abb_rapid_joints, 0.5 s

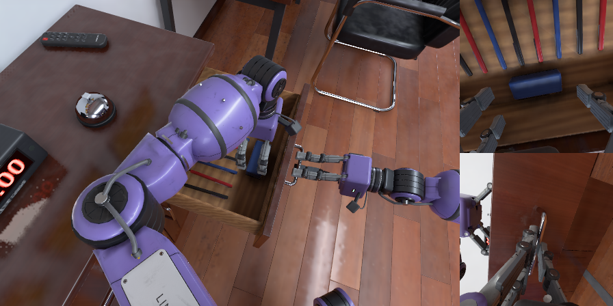R joints 19 67 -17 126 -140 3 -83, 518 -132 54, 67 69 -26, -18 -19 -96, 9. L joints 109 43 -68 89 85 -88 116, 606 -45 76, -8 -9 -99, 72 -69 0, 128. Torso joints 254. Camera 341 206 682, 41 -25 -88, -43 -90 6
T_ROB_R: MoveAbsJ [18.6,66.6,-17.1,126.4,-140.3,3.3,-82.5], vmax, fine, tool0;
T_ROB_R: g_MoveTo 9.2;
T_ROB_L: MoveAbsJ [108.9,42.8,-67.8,89.0,85.3,-88.0,115.6], vmax, fine, tool0;
T_ROB_L: g_MoveTo 128.0;
Set_torso [254.2];

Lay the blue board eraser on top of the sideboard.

T_ROB_R: MoveAbsJ [18.1,66.5,-16.4,126.3,-140.3,3.1,-82.4], vmax, fine, tool0;
T_ROB_R: g_MoveTo 0.5;
T_ROB_L: MoveAbsJ [107.4,42.3,-68.5,89.2,83.9,-86.7,114.3], vmax, fine, tool0;
